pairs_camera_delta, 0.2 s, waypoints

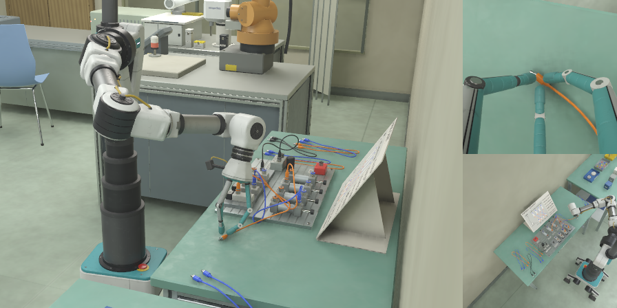R -19 213 1577, -22 97 7, 52 6 85, 11, tips 0 -13 199, 10 6 198, -10 6 198. Base. Camera 787, 3 -93 -36

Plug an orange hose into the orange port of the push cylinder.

position x=+0 y=+8 z=+3 rotation rx=+0.0 ry=-0.5 rz=-0.3 grip=+1 thumb thumb_x=+0 thumb_y=-1 thumb_z=+1 index index_x=+2 index_y=+1 index_z=+1 middle middle_x=-2 middle_y=+1 middle_z=+1 | base forward=+0 left=+0 turn_left=+0.0
